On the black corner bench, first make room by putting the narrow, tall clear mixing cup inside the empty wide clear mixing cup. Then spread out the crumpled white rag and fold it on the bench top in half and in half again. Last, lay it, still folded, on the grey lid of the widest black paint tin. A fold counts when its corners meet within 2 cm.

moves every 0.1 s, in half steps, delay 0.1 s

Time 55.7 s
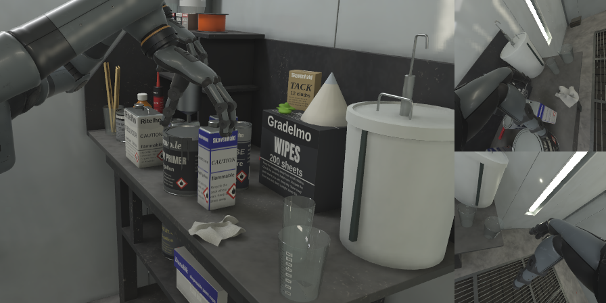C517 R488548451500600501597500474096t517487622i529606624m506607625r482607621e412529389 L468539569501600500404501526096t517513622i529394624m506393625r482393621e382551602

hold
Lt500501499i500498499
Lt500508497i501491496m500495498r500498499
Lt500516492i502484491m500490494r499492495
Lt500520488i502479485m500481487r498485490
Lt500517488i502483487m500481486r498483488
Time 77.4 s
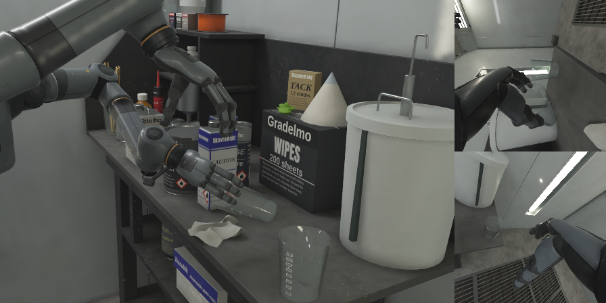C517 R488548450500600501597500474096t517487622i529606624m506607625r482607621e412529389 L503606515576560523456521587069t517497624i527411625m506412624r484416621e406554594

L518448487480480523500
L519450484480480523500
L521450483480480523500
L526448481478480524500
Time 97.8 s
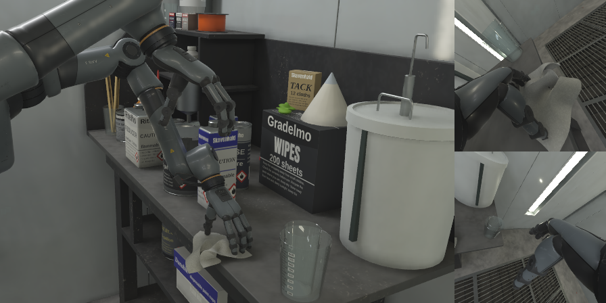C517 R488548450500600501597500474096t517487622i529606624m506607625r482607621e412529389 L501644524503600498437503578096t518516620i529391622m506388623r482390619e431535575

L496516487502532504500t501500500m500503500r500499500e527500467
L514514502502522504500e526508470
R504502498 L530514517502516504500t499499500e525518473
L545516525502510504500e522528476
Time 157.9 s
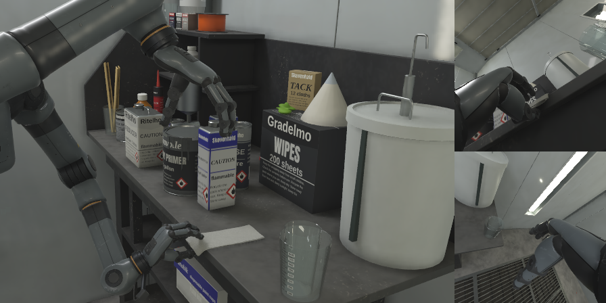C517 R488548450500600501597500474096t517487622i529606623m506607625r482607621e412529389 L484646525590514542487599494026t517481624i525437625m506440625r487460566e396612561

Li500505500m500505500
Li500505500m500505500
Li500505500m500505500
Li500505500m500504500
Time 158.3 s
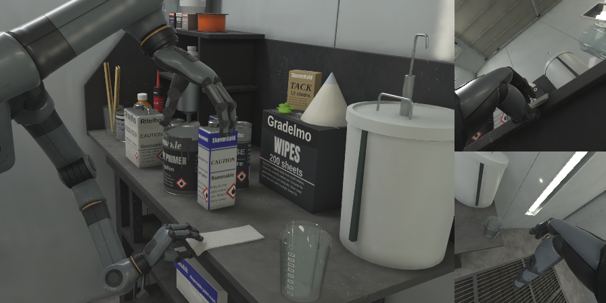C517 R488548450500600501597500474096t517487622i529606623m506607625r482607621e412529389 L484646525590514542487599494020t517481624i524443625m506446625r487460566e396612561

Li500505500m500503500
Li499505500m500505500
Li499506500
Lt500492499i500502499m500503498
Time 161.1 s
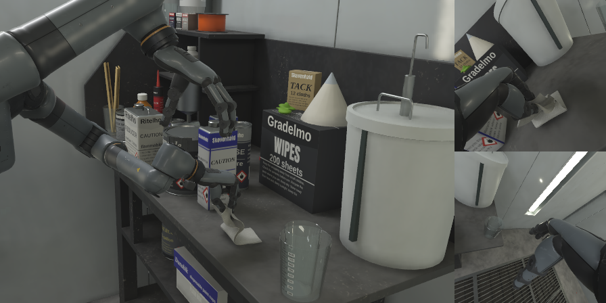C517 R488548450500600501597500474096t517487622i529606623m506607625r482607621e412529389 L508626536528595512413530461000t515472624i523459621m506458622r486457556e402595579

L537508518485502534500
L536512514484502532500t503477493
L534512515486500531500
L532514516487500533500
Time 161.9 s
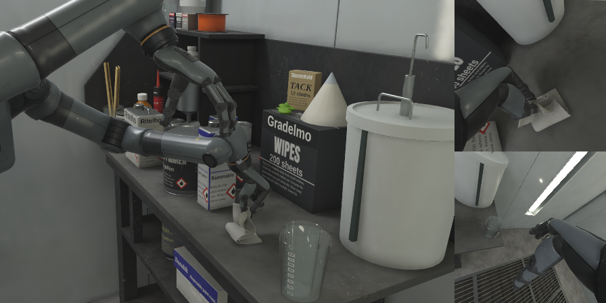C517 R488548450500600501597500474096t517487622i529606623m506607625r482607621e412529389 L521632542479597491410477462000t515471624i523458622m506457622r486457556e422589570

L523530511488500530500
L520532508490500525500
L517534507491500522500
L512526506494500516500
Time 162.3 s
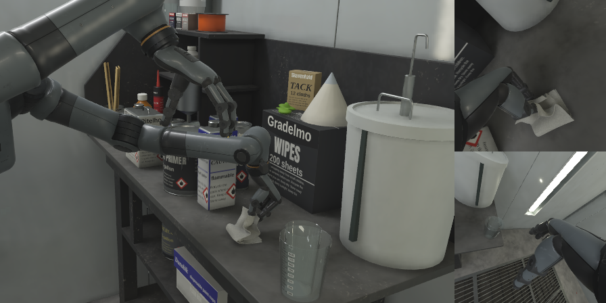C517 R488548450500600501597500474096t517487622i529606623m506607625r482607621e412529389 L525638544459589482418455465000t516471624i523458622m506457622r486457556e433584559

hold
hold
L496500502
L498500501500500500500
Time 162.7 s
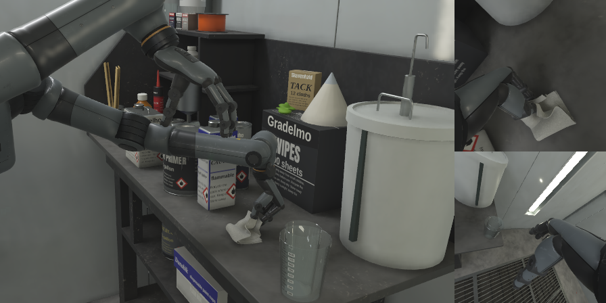C517 R488548450500600501597500474096t517487622i529606623m506607625r482607621e412529389 L526641544454587480420450466000t515471624i523458622m506457622r486457556e438581552

hold
hold
hold
hold
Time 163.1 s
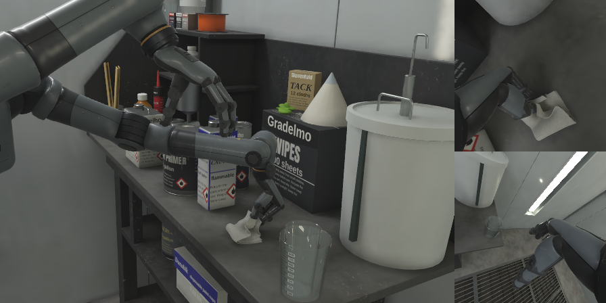C517 R488548450500600501597500474096t517487622i529606623m506607625r482607621e412529389 L526641544454586480420450466000t515471624i523458622m506457622r486457556e438581552

L489486496501502497500
L480472492502504495500
L474466488503504492500
L470470483504506494500
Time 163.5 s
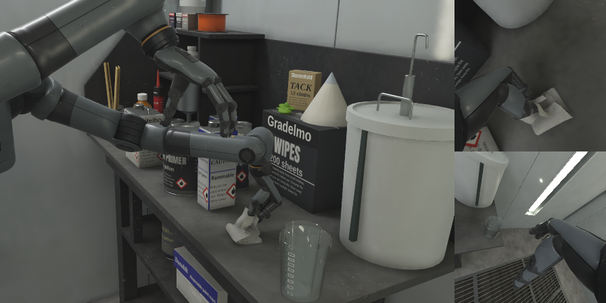C517 R488548450500600501597500474096t517487622i529606623m506607625r482607621e412529389 L523637543456588482418453467000t516471624i523458622m506457622r486457556e435583556

L469476482503506496500
L467482478503506496500
L470488479501506497500
L472492482501506497500e482504522
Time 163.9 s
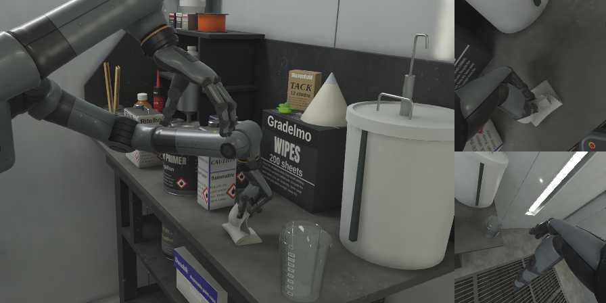C517 R488548450500600501597500474096t517487622i529606623m506607625r482607621e412529389 L517632539459590487415457470000t516471624i523458622m506457622r486457556e429586564

L483494488
hold
hold
hold
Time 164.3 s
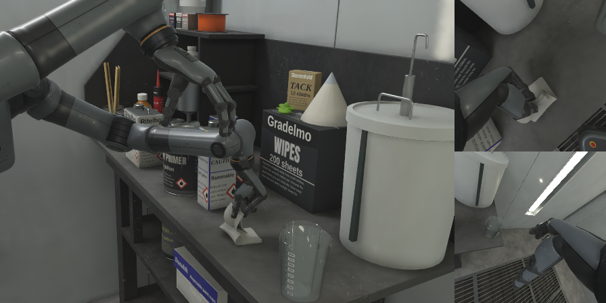C517 R488548451500600501597500474096t517487622i529606623m506607625r482607621e412529389 L514631537460591488414458471000t516471624i523458622m506457622r486457556e426586566

hold
L498500501
hold
hold
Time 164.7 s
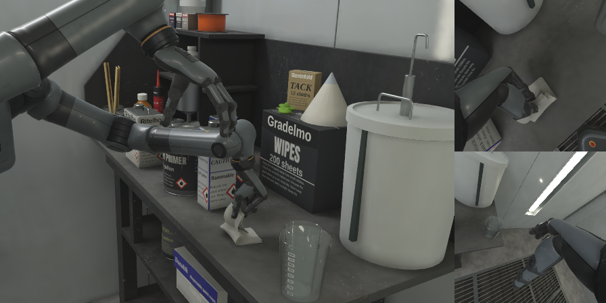C517 R488548450500600501597500474096t517487622i529606623m506607625r482607621e412529389 L514631537460591488414458471000t516471624i523458622m506457622r486457556e426586566

L488490499496504495500
L479482497492506488500
L469482495490506485500
L464488495490506485500
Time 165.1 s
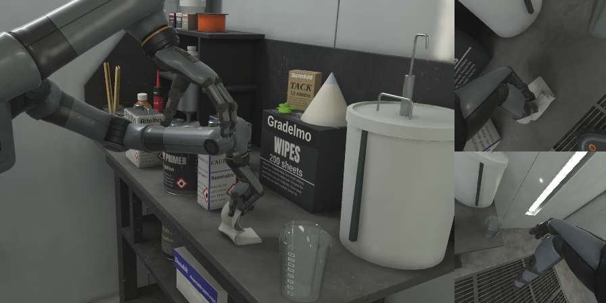C517 R489548450500600501597500474096t517487622i529606623m506607625r482607621e412529389 L511629536465592485411462475000t516471624i523458622m506457622r486457556e423587570

L465504492495506489500
L472516491501502493500
L476522492502500495500
L480520492501502497500
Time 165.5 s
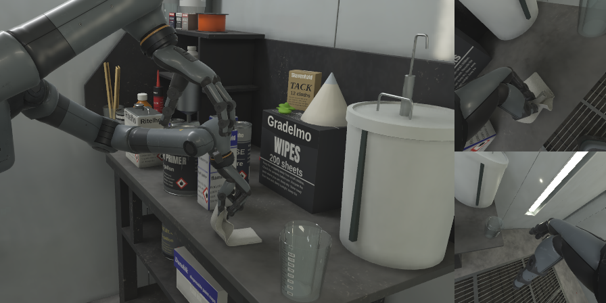C517 R488548451500600501597500474096t517487622i529606623m506607625r482607621e412529389 L504631535472595484407469478000t516471624i523458622m506457622r486457556e414590576

L488512494
L496504500500500500500
hold
hold
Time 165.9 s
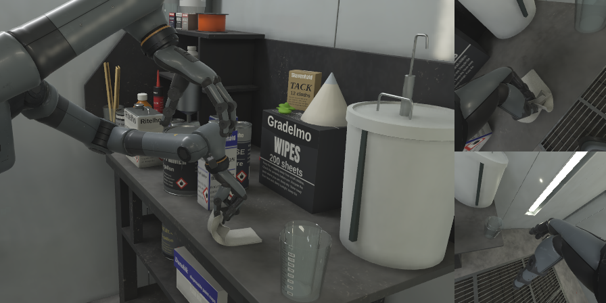C517 R488548450500600501597500474096t517487622i529606623m506607625r482607621e412529389 L502633534473595485407470479000t516471624i523458622m506457622r486457556e411592577

L514496502502496508500
L529492506501492517500
L537492507501492520500
L537496509501492520500
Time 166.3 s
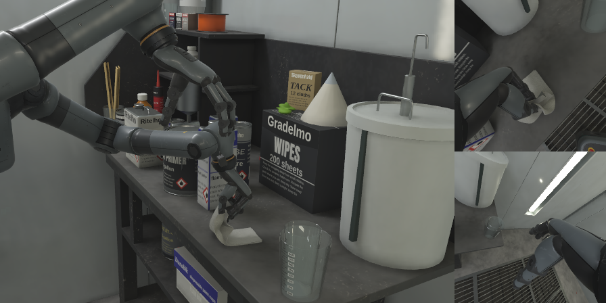C517 R488548450500600501597500474096t517487622i529606623m506607625r482607621e412529389 L506632535466593484411463475000t516471624i523458622m506457622r486457556e416590574

L537500509501494515500
L533504509502496513500
L528508509503498510500
L526508508502498508500
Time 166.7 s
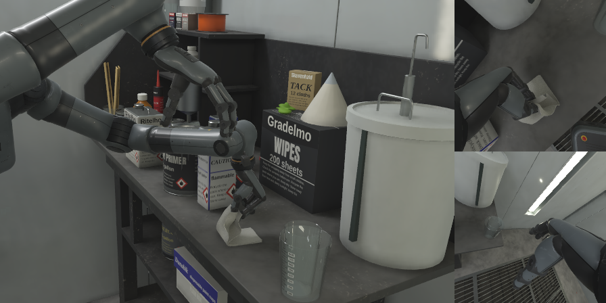C517 R488548450500600501597500474096t517487622i529606623m506607625r482607621e412529389 L513632537455588483417452472000t516471624i523458622m506457622r486457556e426587566

L515504504
hold
L500500500
hold
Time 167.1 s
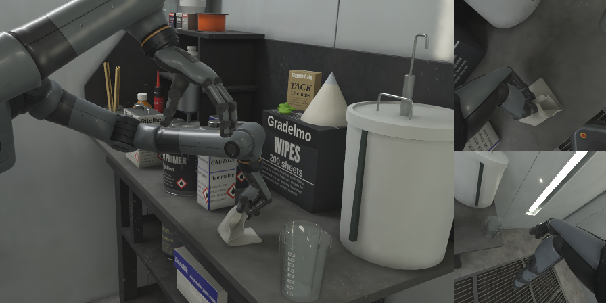C517 R488548450500600501597500474096t517487622i529606623m506607625r482607621e412529389 L516633537453587483418450471000t516471624i523458622m506457622r486457556e430585562

hold
L485490492504500500500
L471484485508502498500
L465480483509502496500
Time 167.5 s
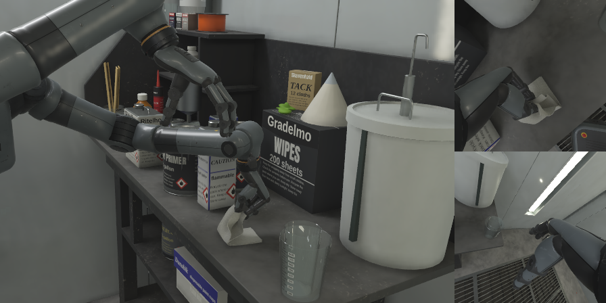C517 R488548450500600501597500474096t517487622i529606623m506607625r482607621e412529389 L514632536454587485418451470000t516471624i523458622m506457622r486457556e430585563

L466482485509502496500
L480488490
hold
hold
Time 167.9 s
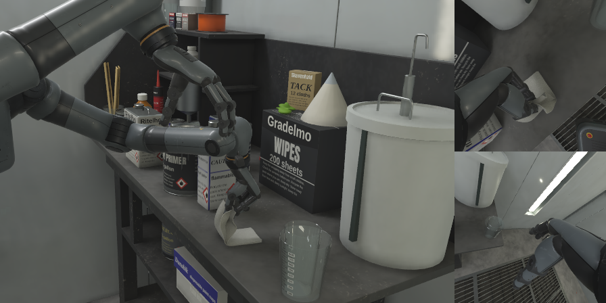C517 R488548450500600501597500474096t517487622i529606623m506607625r482607621e412529389 L508629534456589490417455468000t516471624i523458622m506457622r486457556e426587567

hold
hold
hold
L499502503494496512500
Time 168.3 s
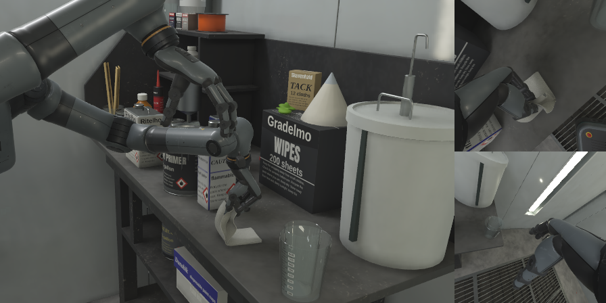C517 R488548450500600501597500474096t517487622i529606623m506607625r482607621e412529389 L509629534455589489417454469000t516471624i523458622m506457622r486457556e426587566

L502506504489494523500
L504508505486492527500
L504508503485492525500
L504508503485492525500
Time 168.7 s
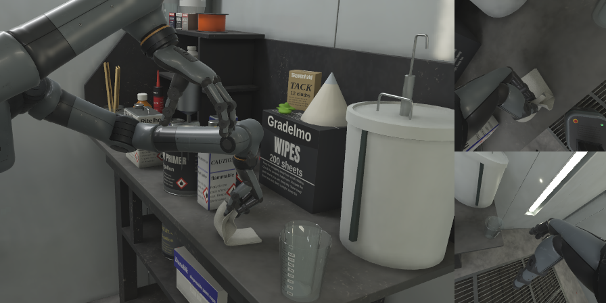C517 R488548450500600501597500474096t517487622i529606623m506607625r482607621e412529389 L509630534443580480427439469000t516471624i523458622m506457622r486457556e430585562

L502508504485492525500
L501506502487492524500
L501506502488492521500
L501504502493496514500
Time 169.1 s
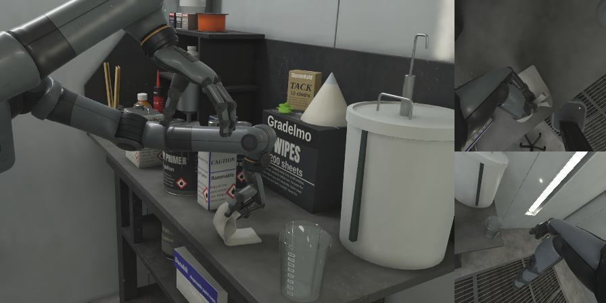C517 R488548450500600501597500474096t517487622i529606623m506607625r482607621e412529389 L509631534431565468441424473000t516470624i523457622m506457622r486457556e436581555

hold
hold
hold
L512502506502504495500
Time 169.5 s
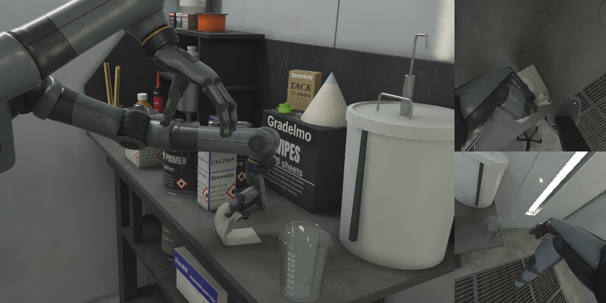C517 R488548450500600501597500474096t517487622i529606623m506607625r482607621e412529389 L509632535429561466445421474000t516470624i523457622m506457622r486457556e439579552

L522506509504510489500
L528508509506512488500
L528512509506510488500
L527514509504506489500
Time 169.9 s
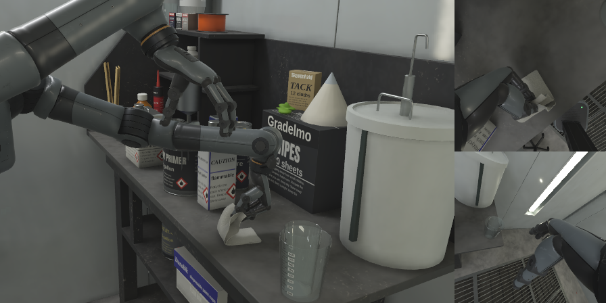C517 R488548450500600501597500474096t517487622i529606623m506607625r482607621e412529389 L514633537431567472438426475000t516470624i523457622m506457622r486457556e441577549

L526516508504506489500
L522516505502506490500
L520518504502506490500
L517518503505504491500
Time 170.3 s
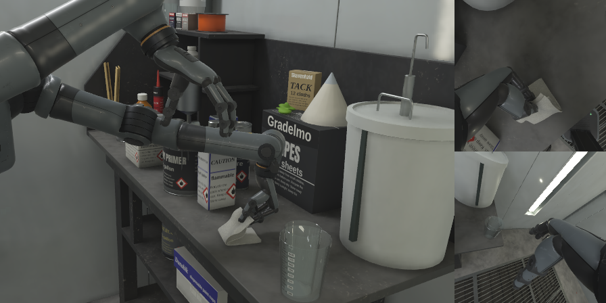C517 R488548450500600501597500474096t517487622i529606623m506607625r482607621e412529389 L519637538434572477432430477000t516470624i523457622m506457622r486457556e444574544

L514516502505504491500
L508510503
hold
L500500500
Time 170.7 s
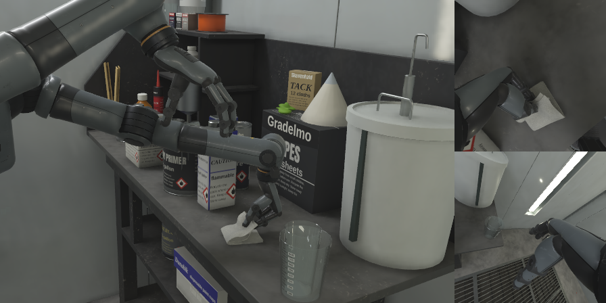C517 R488548450500600501597500474096t517487622i529606623m506607625r482607621e412529389 L521640539437575480428434477000t516470624i523457622m506457622r486457556e445574541

hold
hold
L500500496500506500500t504474491i499507497m500507496
L503500492500512500500t505469487i499510495m500509494r500500501
L503498492t504476491i500503498m500502497r500501503
